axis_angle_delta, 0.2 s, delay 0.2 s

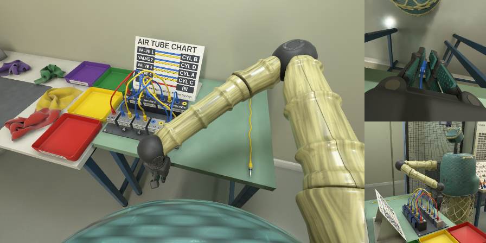R 411 90 787, 9 -3 -100, 31 95 0, 13. Camera 128 1 1448, 65 1 -76, 2 -100 0

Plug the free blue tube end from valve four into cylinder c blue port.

position: -0.3 0.0 2.2; rotation: 0.34 0.94 -0.01 1.5; gripper: 0.0
